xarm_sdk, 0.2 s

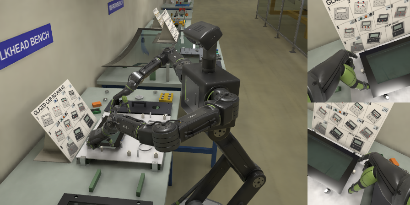R 398 -354 78, 11 33 -94, 95 -31 0, 65, tips 15 -11 123, 22 95 127, 7 43 74, -10 41 66, -21 40 59. L 544 -34 78, -12 -32 -94, -94 34 0, 66, tips 18 7 123, 15 -105 124, 6 -43 74, -10 -40 66, -22 -39 60. Base. Camera 602 1135 846, -24 -87 -43, -96 27 -1
right.set_servo_cartesian([397.8, -354.3, 78.0, -180.0, -20.3, 71.6])
right.set_gripper_position(573)
right.move_thumb(15.1, -10.6, 123.5)
right.move_index(22.4, 94.8, 126.9)
right.move_middle(6.6, 43.3, 73.7)
right.move_ring(-10.1, 40.6, 66.0)
right.move_little(-21.1, 39.6, 59.2)
left.set_servo_cartesian([544.1, -34.0, 77.8, -179.8, -20.1, -110.2])
left.set_gripper_position(587)
left.move_thumb(17.9, 7.3, 123.1)
left.move_index(15.5, -104.9, 123.7)
left.move_middle(6.1, -43.3, 74.4)
left.move_ring(-9.8, -40.4, 66.3)
left.move_little(-21.5, -39.2, 59.5)
base.move(0.0, 0.0, 0.0)

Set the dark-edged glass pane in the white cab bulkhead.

right.set_servo_cartesian([406.9, -351.6, 113.7, -180.1, -20.3, 71.9])
right.set_gripper_position(605)
right.move_thumb(15.1, -10.5, 123.8)
right.move_index(16.4, 102.8, 124.8)
right.move_middle(6.7, 43.3, 73.8)
right.move_ring(-10.1, 40.3, 65.3)
right.move_little(-21.5, 39.6, 58.6)
left.set_servo_cartesian([534.4, -31.2, 111.8, -180.0, -20.0, -109.8])
left.set_gripper_position(586)
left.move_thumb(18.9, 7.3, 123.1)
left.move_index(14.9, -104.4, 124.5)
left.move_middle(6.1, -43.2, 74.9)
left.move_ring(-9.8, -40.4, 66.8)
left.move_little(-21.5, -39.0, 60.1)
